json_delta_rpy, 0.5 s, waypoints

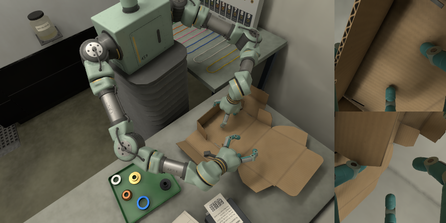R 613 -6 104, 8 91 -40, 2 40 91, 74, tips 0 -46 147, 39 22 147, -38 22 146. L 434 125 23, -18 -1 -98, 51 85 -10, 95, tips 0 56 146, 48 -28 147, -49 -28 147. Base. Camera 719 -405 869, -49 34 -80, 68 72 -12

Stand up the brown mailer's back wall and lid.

{"right": {"position": {"x": -56.7, "y": -0.4, "z": 24.6}, "rotation": {"roll": 2.5, "pitch": -13.1, "yaw": 5.6}, "thumb": {"thumb_x": 0.0, "thumb_y": 0.3, "thumb_z": -0.2}, "index": {"index_x": 0.3, "index_y": 0.1, "index_z": 0.0}, "middle": {"middle_x": -0.2, "middle_y": 0.2, "middle_z": 0.0}}, "left": {"position": {"x": 1.5, "y": 1.6, "z": -7.7}, "rotation": {"roll": 0.8, "pitch": 0.1, "yaw": 0.3}, "grip": 0.69, "thumb": {"thumb_x": 0.0, "thumb_y": 0.4, "thumb_z": 0.4}, "index": {"index_x": -3.0, "index_y": 2.0, "index_z": 0.6}, "middle": {"middle_x": -8.7, "middle_y": 2.4, "middle_z": 0.1}}}
